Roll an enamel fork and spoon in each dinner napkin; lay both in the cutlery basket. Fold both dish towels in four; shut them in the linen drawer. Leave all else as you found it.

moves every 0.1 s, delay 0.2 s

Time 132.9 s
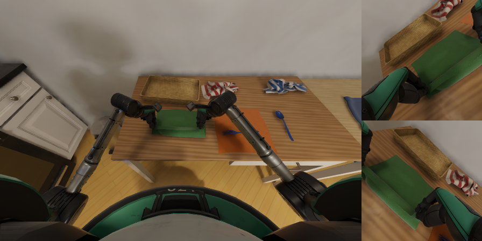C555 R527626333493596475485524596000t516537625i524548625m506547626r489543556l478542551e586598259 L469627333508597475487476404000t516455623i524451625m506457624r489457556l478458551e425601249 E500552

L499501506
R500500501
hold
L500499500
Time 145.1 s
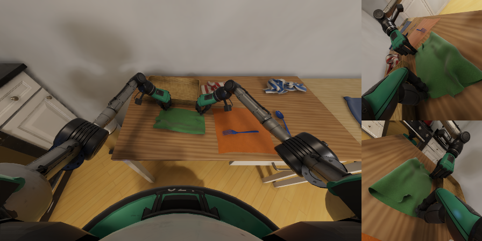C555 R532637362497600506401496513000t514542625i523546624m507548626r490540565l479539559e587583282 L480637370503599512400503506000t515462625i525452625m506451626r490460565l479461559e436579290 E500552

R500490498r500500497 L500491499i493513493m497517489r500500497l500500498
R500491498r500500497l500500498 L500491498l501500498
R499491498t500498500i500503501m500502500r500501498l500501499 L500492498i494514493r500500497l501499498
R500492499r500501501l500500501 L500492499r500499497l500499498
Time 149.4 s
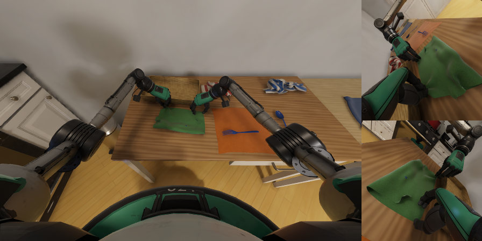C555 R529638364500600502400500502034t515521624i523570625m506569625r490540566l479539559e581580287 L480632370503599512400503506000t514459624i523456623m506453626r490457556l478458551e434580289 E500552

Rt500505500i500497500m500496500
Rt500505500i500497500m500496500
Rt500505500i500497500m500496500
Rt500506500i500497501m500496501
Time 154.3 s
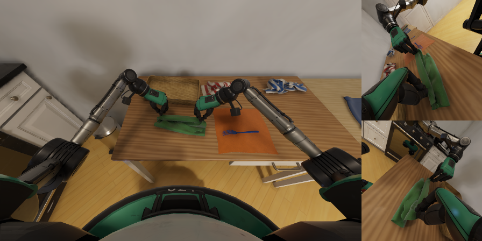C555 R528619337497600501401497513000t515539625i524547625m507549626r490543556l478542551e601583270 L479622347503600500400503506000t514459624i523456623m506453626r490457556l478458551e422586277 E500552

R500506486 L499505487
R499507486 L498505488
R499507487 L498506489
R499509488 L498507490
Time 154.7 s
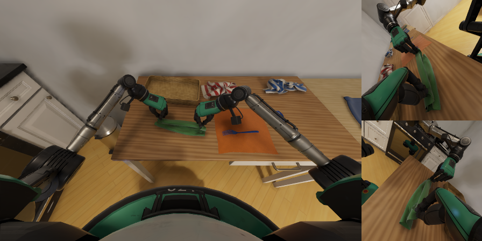C555 R528622331497600501401497513000t515539625i524548625m507549626r490543556l478542551e604584265 L478624342503600500400503506000t514459624i523456623m506453626r490457556l478458551e419588272 E500552

R500509490 L499508491
R500510490 L498508492
R499509491 L498509492
R499510491 L499509492
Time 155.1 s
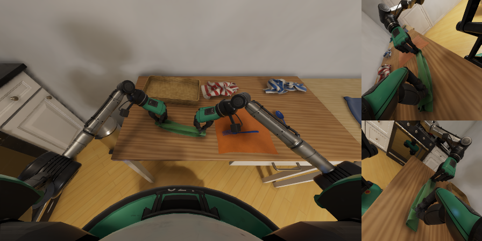C555 R527625326497600501401497513000t515539625i524548625m507549626r490543556l478542551e606584262 L478627338503600500400504506000t514459624i523456623m506453626r490457556l478458551e417590268 E500552

R500510492 L499509492
R501511492 L499508492
R501508494 L499506495
R501504497 L499503497
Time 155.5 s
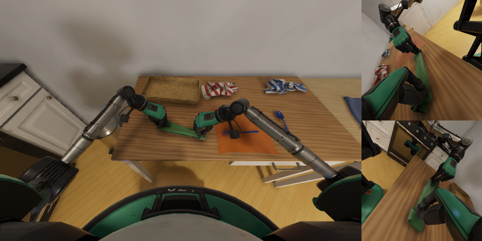C555 R527629323497600501401497513000t515540625i524548625m507549626r490543556l478542551e606585259 L477631334503600499400504506000t514459624i523456623m506453626r490457556l478458551e416591265 E500552

R500501499
hold
hold
hold
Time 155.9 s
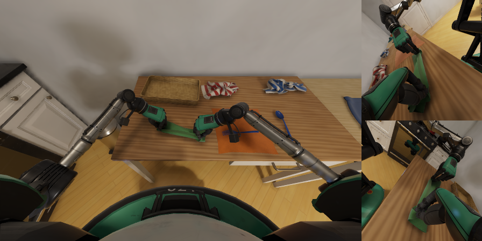C555 R527631321497600501401497513000t515540625i524548625m507549626r490543556l478542551e607585257 L477632333504600500400504506000t514459624i523456623m506453626r490457556l478458551e416592264 E500552

hold
hold
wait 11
R501501498507500500500 L500501498507500500500
R501503496514500500500 L500502496514500500500
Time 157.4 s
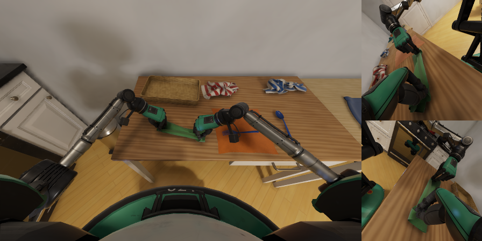C555 R527631321497600501401497513000t515540625i524548625m507549626r490543556l478542551e607585257 L477632333504600499400504506000t514459624i523456623m506453626r490457556l478458551e416592264 E500552

R501503494517500500500 L499503494517500500500
R500503494517500500500 L499503494518500500500
R500503495517500500500 L499504494518500500500
R500504495518500500500 L499504494517500500500
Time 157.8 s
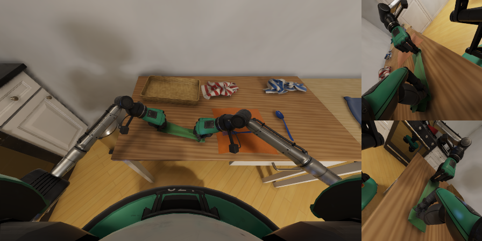C555 R527632320496598518401494512000t515540625i525548625m507549626r490543556l478542551e610584252 L477633332503598517400502506000t514459624i523456623m506453626r490457556l478458551e412593258 E500552

R500504495518500500500 L500504494517500500500
R500504495518500500500 L500504494518500500500
R501504496518500500500 L500503494518500500500
R501504496518500499500 L500503494518500500500
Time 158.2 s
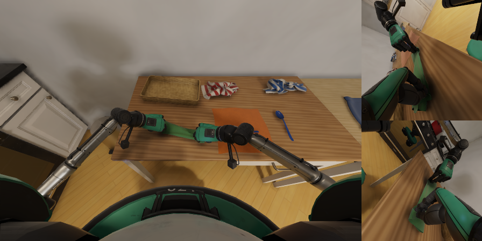C555 R527634319496591541401491510000t515540625i525548625m507549626r490543556l478542551e613583243 L477634331503591541400500506000t514459624i523456623m506453626r490457556l478458551e408593247 E500552

R500504495518500499500 L500504495517500500500
R499504495516500500500 L499504496516500500500
R500503497511500500500 L499502497511500500500
hold
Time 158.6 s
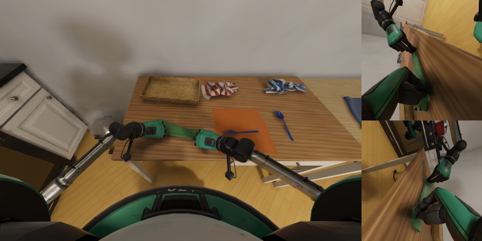C555 R527635318496578562401489508000t515540625i525548625m507549626r490543556l478542551e614583234 L477635329503579561400499506000t514459624i523456623m506453626r490457556l478458551e405593236 E500552

hold
hold
hold
hold
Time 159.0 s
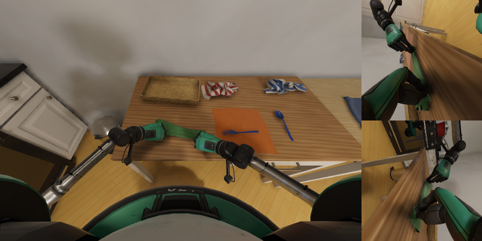C555 R527636318496574568401488507000t515540625i525548625m507549626r490543556l478542551e613584230 L477635329503574567400498506000t514459624i523456623m506453626r490457556l478458551e404592232 E500552

hold
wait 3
Lt505466482r499500500
Rt503530485i496490495m498487491r500499501l500500501 Lt504474487i497507496m498511492r499501502l500501501
Rt501508495i499505500m499503497r500498505 Lt502494496i501493501m500493499r500503503l500500503
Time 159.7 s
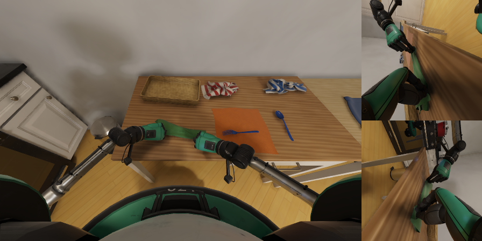C555 R527636318496574567401488507000t515540625i525548625m507549626r490543556l478542551e613584230 L477635329503574567400498506000t514459624i523456623m506453626r490457556l478458551e405592232 E500552

Rt500489499i499517501m500517499r500499506l501497506 Lt501513500i503479502m501483500r500502508l501503506
Rt500483500i499517500m501519500r500498508l501498507 Lt501518501i502482501m501481500r500501505l501502507
Rt499481501i499518499m501518500 L500500500t501519502i500480501m499483500
Rt499490500i499509499m500507500l500500503 Lt500510501i499490500m499492500r500500502l500501502
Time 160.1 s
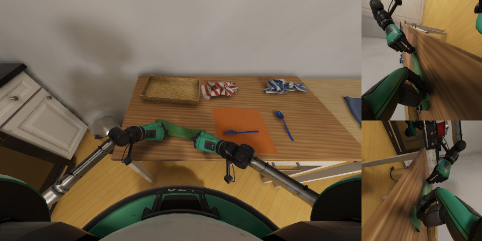C555 R527636318496574567401489507005t516538623i524558626m506559625r490542561l479540555e613584230 L477635329503574567400498506005t515463623i524444625m507442625r490460561l478460555e404592232 E500552

Rt500498500i499503500m500501500r500500502 Lt500503500i500495500m499498500r500500502l500500502
Rr500500501 Lt500499500r500500502
Lr500500502
hold
hold
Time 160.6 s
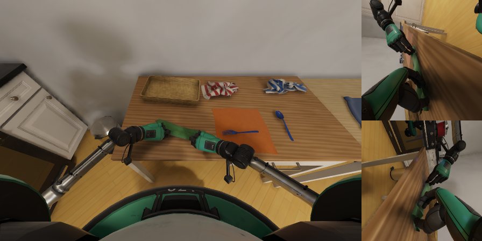C555 R527636318496574567401489507030t515524624i523569625m507569625r490540566l478539559e613584230 L477636329503574567400498506030t515476625i524431625m506431625r490460565l478461560e404592232 E500552

hold
R500497495 L500497495
R501494490 L499494490
R502492488 L498492488
R502492490499501500500 L498492490499499500500
R502491494496506503500 L497492493496494497500
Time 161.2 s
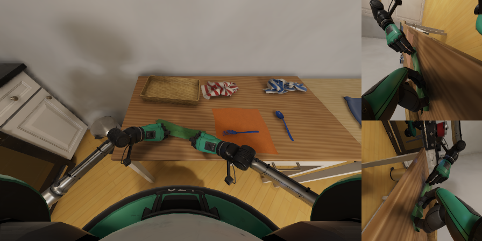C555 R527634316496574567401488507029t515525624i523569625m507569625r490540566l478539559e613583228 L477634327503574567400498506029t515475625i524431625m506431625r490460566l478461560e404591231 E500552

R502491497493511506500 L497492497493489494500
R503491500491513507500 L497492499491486493500
R503491501491514507500 L497491501491486493500
R504491502491514507500 L496491501490485493500
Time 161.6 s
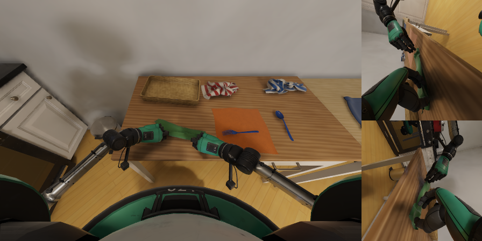C555 R528631313498577564402485515029t515525624i523569625m507569625r490540566l478539559e613583223 L476631324501578563400502498029t515475625i524431625m506431625r490460566l478461560e403591227 E500552

R503490502491514507500 L496491501490485493500e516510492
R504490502490514507500 L496491501491485493500e517510493
R504490502491514507500 L496492501491486493500e516509494
R504491502491514507500 L496491502491486493500
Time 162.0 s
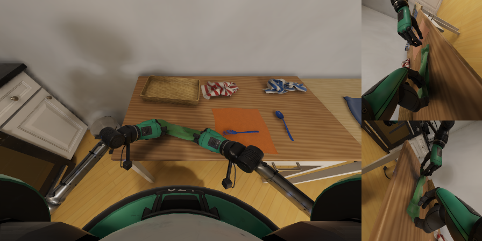C555 R529628313501585553409479536029t515525624i523569625m507569625r490540566l478539559e607587218 L474628324497586552403511477029t515475625i524431625m506431625r490460566l478461560e409594224 E500552

R503491502491514507500 L496491502491485493500
R503491503491514507500 L496491502491485493500
R503491502491514507500 L495491501491485493500
R504490502491514507500 L496490501491486493500
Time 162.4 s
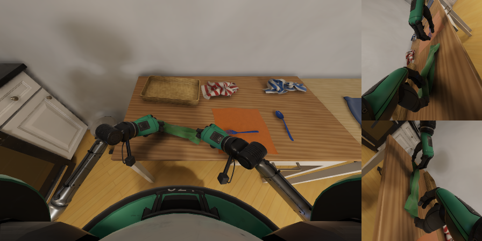C555 R531624314501591540421476556029t515525624i523569625m507569625r490540566l478539559e599592214 L472625324497592539412516456029t515475625i524431625m506431625r490460566l478461560e415598223 E500552

R504490502490514507500e477511498 L496490501490486493500
R505491502490514507500e477511500 L496491501490486493500
R504491501491514507500 L496491501491485493500
R504491502491514507500 L496492501491485493500
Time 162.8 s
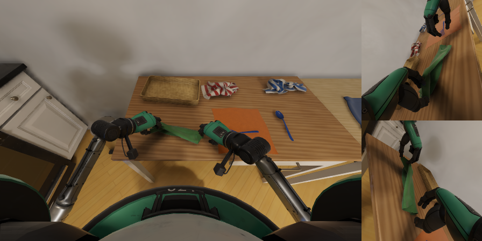C555 R532621314499596528437478574029t515525624i523569625m507569625r490540566l478539559e591596213 L471621324501596526425518437029t515475625i524431625m506431625r490460566l478461560e421601223 E500552

R504491502491513506500 L497491501491487494500
R503495502494508504500 L497494501494491496500
hold
hold
